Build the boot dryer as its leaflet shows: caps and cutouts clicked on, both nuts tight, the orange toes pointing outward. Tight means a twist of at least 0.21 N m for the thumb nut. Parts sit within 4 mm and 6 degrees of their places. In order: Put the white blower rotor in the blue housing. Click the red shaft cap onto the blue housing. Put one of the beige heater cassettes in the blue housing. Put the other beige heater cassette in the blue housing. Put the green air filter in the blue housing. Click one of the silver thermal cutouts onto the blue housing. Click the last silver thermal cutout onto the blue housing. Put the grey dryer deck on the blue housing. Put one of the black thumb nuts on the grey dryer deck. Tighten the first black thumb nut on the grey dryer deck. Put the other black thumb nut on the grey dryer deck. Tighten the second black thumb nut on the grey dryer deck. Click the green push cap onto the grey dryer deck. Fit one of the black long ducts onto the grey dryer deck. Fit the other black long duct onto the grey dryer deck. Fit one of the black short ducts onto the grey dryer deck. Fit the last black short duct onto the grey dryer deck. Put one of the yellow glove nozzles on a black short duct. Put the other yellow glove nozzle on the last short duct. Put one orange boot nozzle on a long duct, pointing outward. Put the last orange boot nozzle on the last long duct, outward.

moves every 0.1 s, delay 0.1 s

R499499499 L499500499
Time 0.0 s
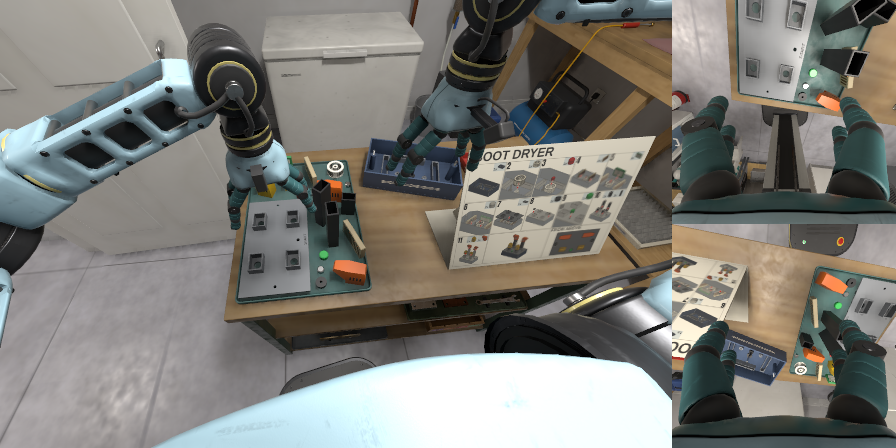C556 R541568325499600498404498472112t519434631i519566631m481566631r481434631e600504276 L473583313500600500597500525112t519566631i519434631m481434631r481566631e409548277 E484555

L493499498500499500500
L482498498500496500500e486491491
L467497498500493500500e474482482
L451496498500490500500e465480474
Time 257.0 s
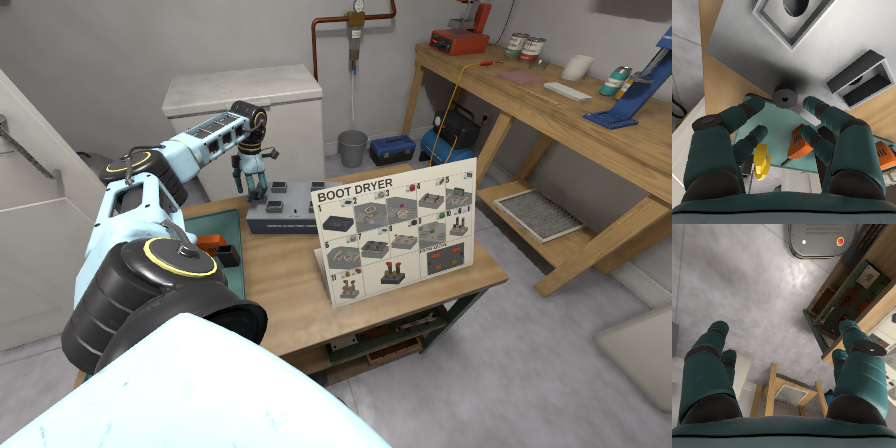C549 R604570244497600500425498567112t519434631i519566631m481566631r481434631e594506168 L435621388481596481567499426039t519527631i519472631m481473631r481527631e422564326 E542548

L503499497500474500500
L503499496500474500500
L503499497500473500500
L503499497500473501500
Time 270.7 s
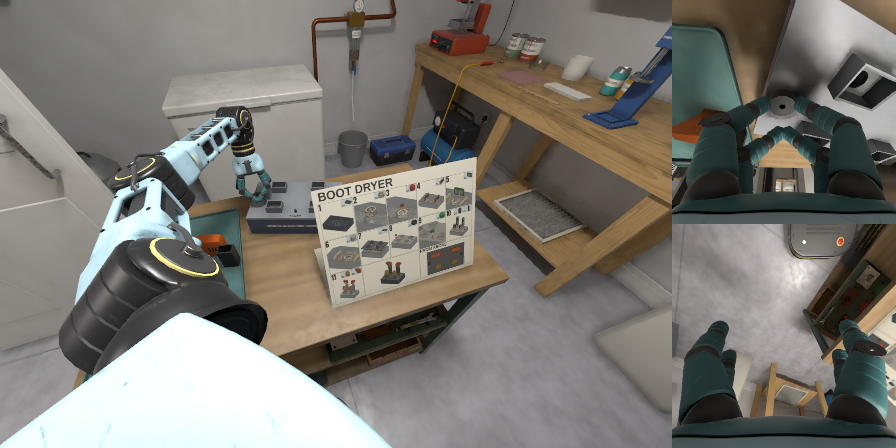C549 R604570244497600500425498567112t519434631i519566631m481566631r481434631e594506169 L440624387509596475595499530021t519517630i519480631m481495628r481505629e424567326 E542548

L496498499500526500500
L496499499500526500500
L496499499501526500500
L496499499501527501500
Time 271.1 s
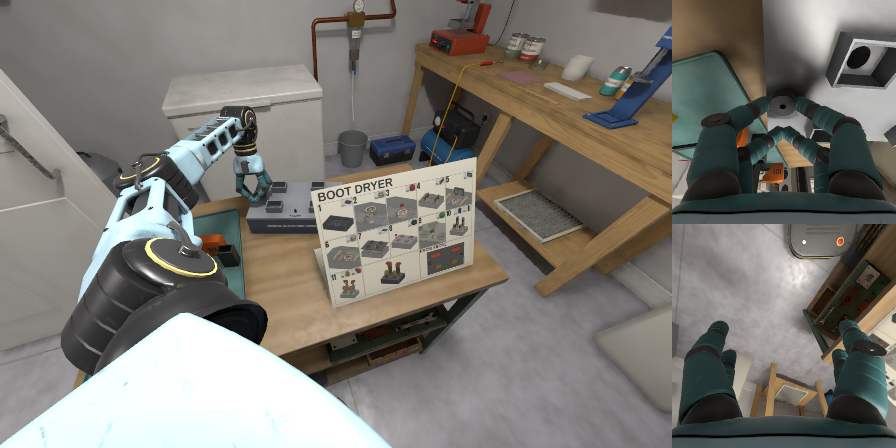C549 R604570244497600500425498567112t519434631i519566631m481566631r481434631e594506169 L439624387502596473600499502021t519517630i519480631m481495628r481505629e425567327 E542548

L496498500501527501500
L496498500500527501500
L496499500500527500500
L496499501500527500500
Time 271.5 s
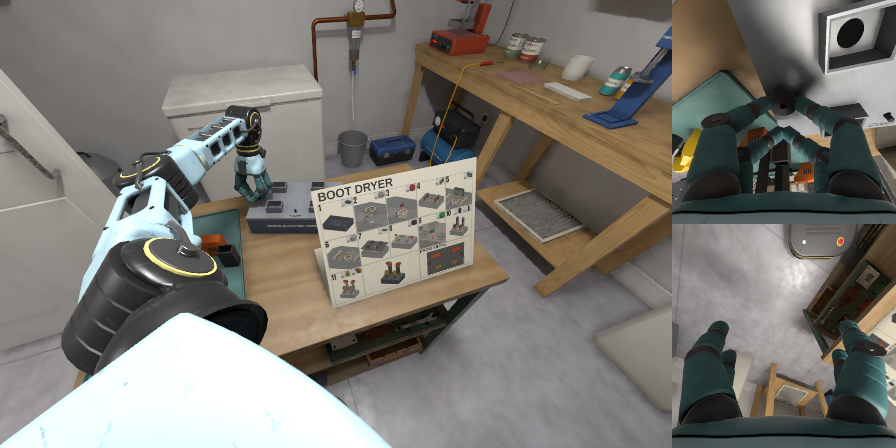C549 R604570244497600500425498567112t519434631i519566631m481566631r481434631e594506169 L438624387493596474596499472021t519517630i519481631m481495628r481505629e425567327 E542548

L496499501501526500500
L496499501501526500500
L497499502501526500500
L497499502500527500500
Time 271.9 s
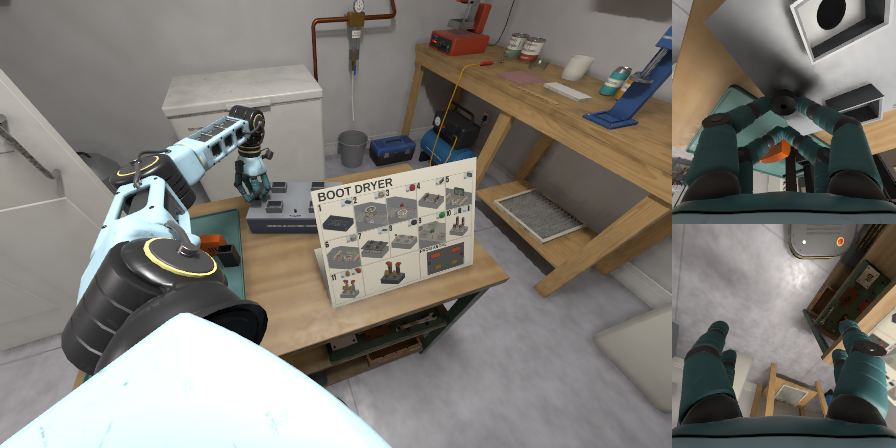C549 R604570244497600500425498567112t519434631i519566631m481566631r481434631e594506169 L436624388486596477584499446021t519518630i519481631m481495628r481505629e424566327 E542548

L497499502500527500500
L497499502500527500500i499531484
L497499502500526500500
L498499503501526500500
